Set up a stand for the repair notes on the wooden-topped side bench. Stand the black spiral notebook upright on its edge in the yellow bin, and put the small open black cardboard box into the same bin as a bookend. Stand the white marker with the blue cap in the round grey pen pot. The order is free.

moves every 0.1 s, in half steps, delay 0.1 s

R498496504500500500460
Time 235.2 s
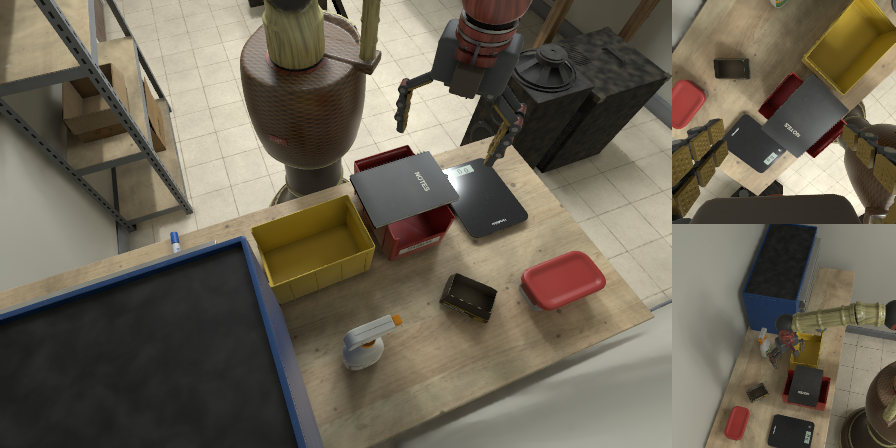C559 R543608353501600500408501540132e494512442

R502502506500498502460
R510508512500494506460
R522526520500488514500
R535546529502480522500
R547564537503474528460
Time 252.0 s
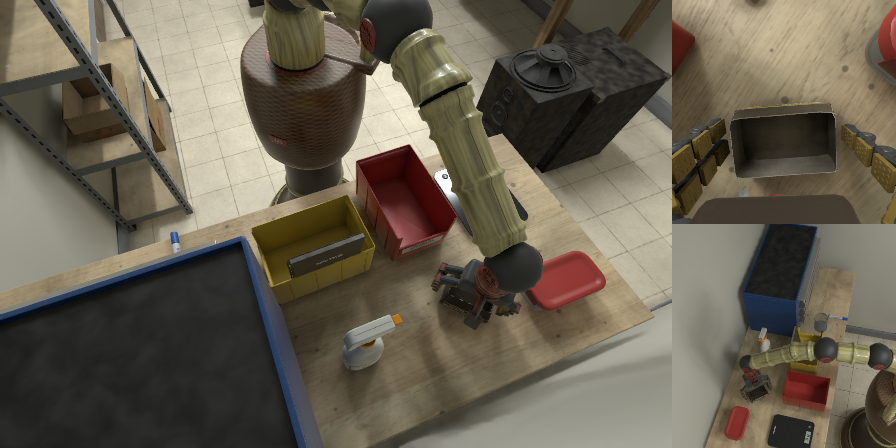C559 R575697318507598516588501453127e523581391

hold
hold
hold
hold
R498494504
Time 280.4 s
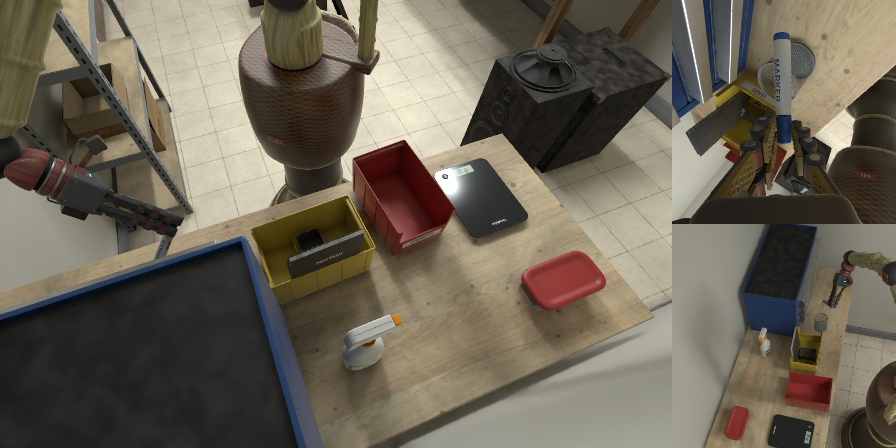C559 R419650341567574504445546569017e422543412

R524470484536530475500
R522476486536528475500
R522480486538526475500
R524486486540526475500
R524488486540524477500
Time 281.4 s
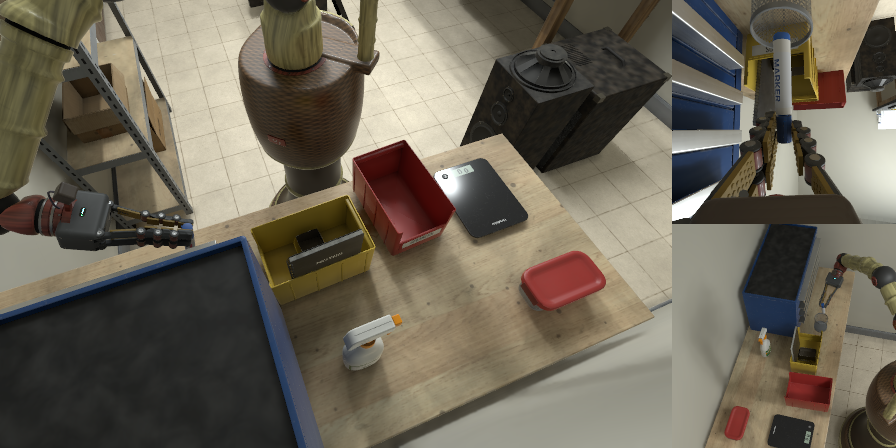C559 R430644333592539510488502599017e415563401

hold
hold
hold
R500508504
R502524504
R506546504500502500500
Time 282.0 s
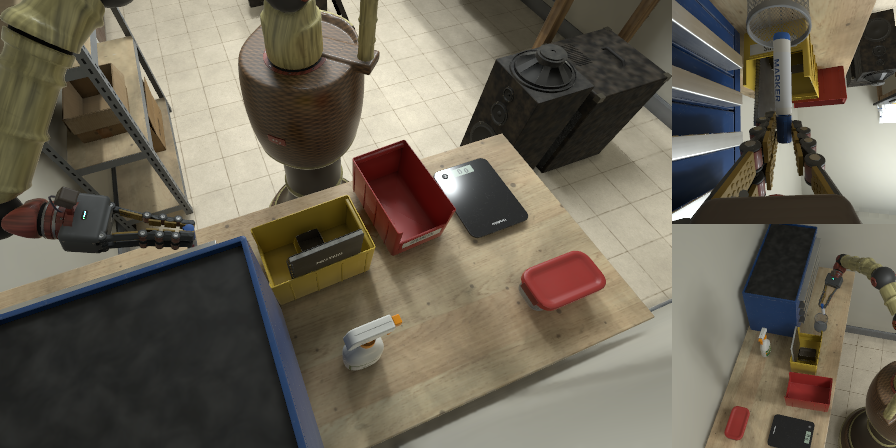C559 R430646333592539510489500599017e415565400

R510562504
R512570508
R512568508
R508554506
R502540504
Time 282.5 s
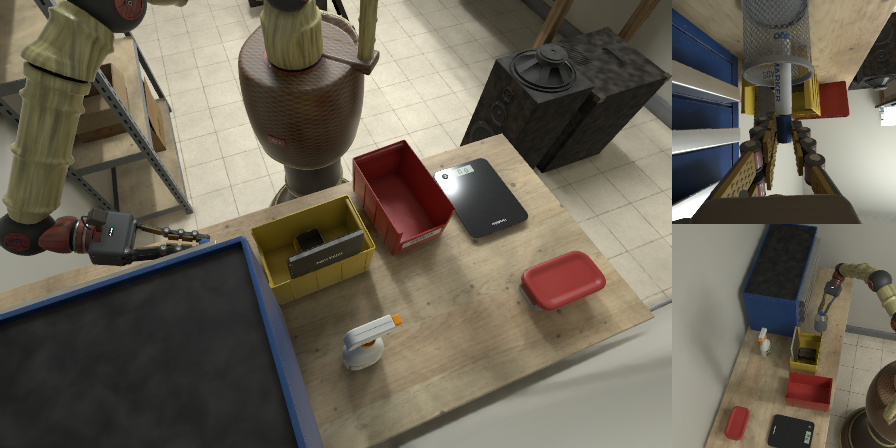C559 R432663333592538510489500599017e414574397

R500530504
R502524504
R502516502
R500508502500500502515
hold
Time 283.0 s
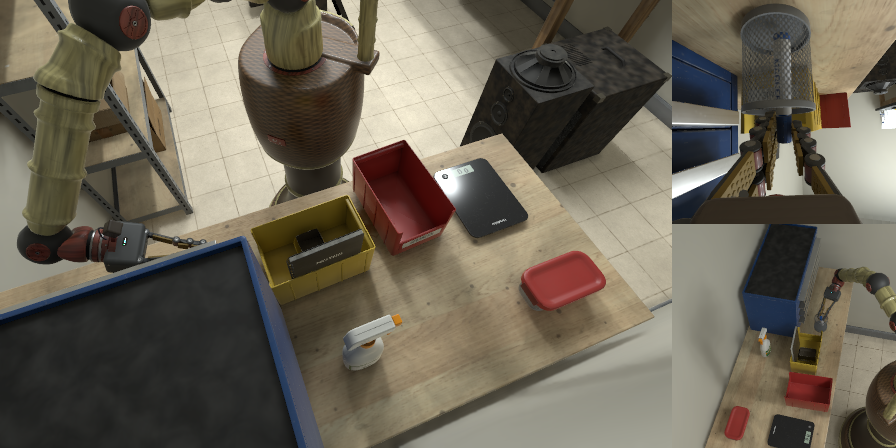C559 R432671334592539510489500599017e413579396

hold
hold
hold
hold
hold
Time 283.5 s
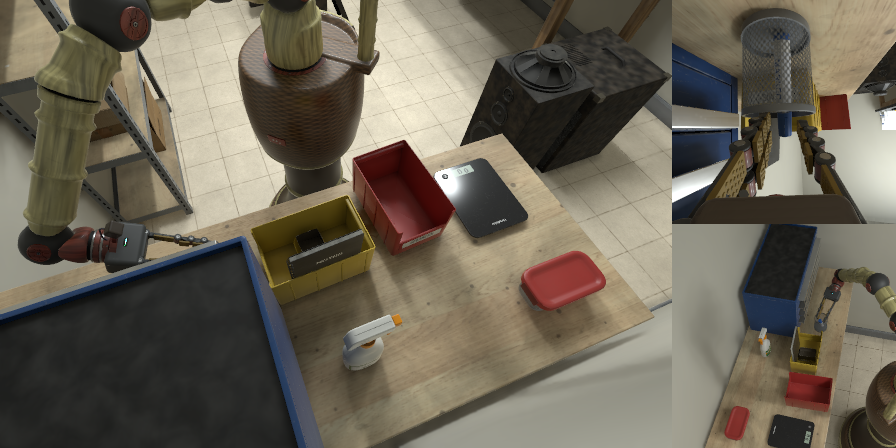C559 R432671334591539510489500599032e413579396

hold
R494490502
R486482500
R472466499
R460452499
R450440497
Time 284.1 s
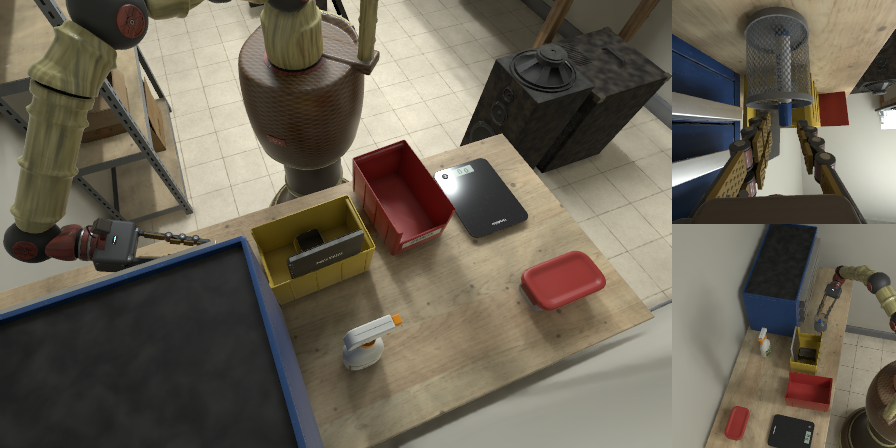C559 R427665333591539510489500599032e411577397

R444430495498500498540
R444424495500500498540
R446420497500500500540
R454424497500500500540
R462434497500500500540
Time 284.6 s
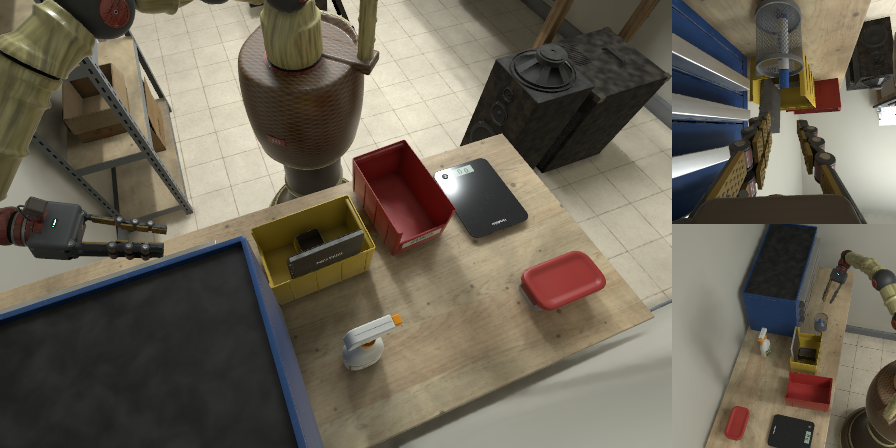C559 R411646331591539509490501599036e406575401

R474454500500500498540
R486470500500500498540
R496486502500498500540
R502494502500500500540
R506498504500500500536
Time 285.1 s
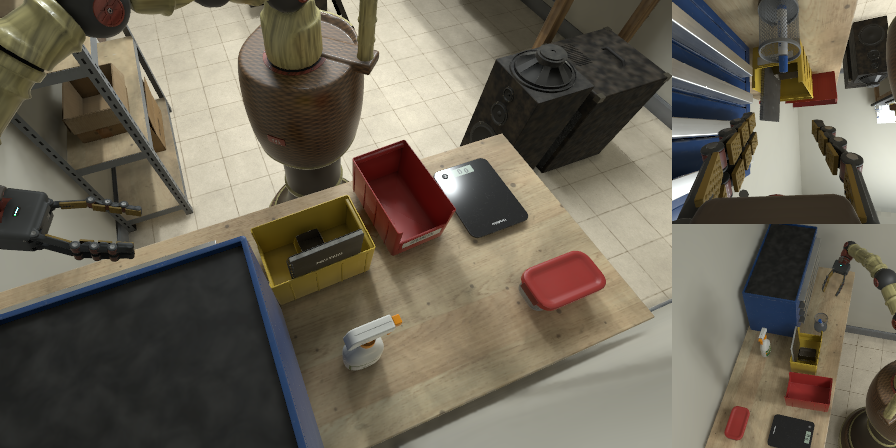C559 R407639330592539510489501599078e405576401

hold
hold
hold
R502496502
hold
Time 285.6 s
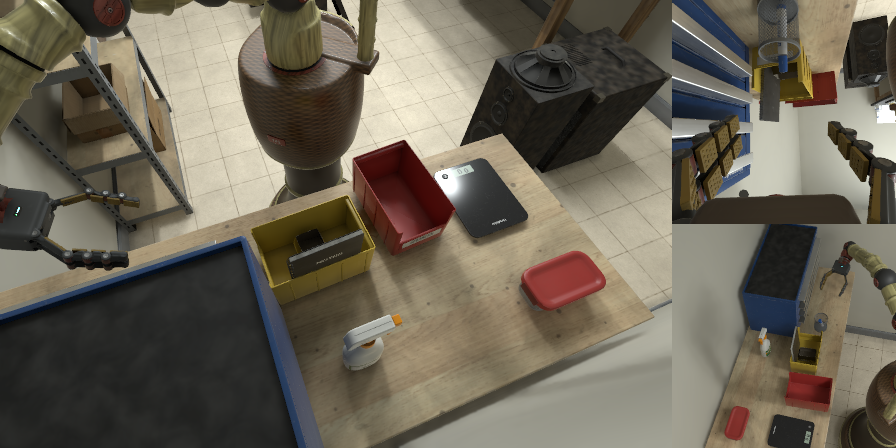C559 R407639331591539510489501599105e405576401

hold
hold
hold
R504496502
R506496502
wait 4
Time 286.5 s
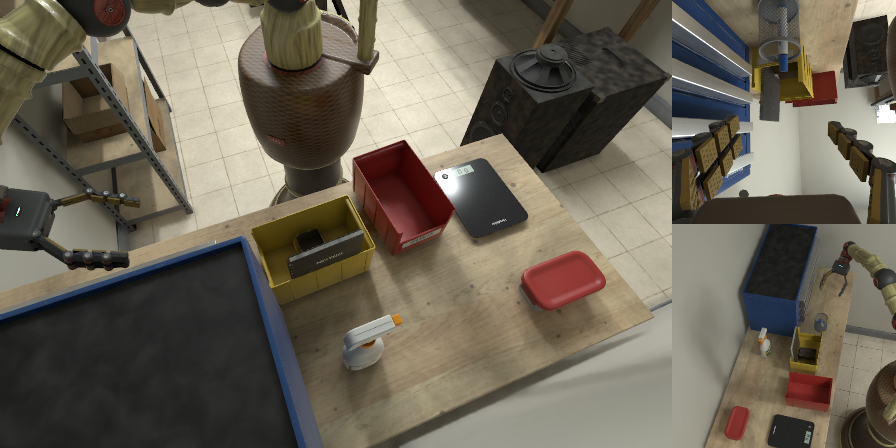C559 R407639330591539510489501599105e405575401

hold
hold
hold
hold
hold
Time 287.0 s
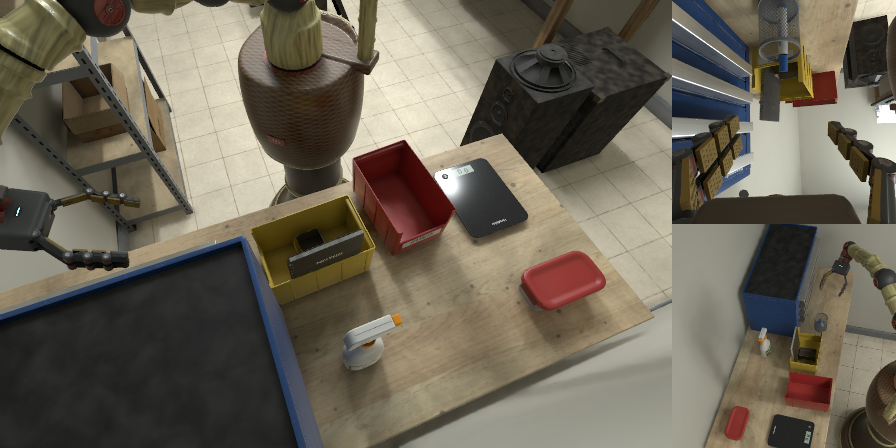C559 R407639330591539510489501599105e405575401

done
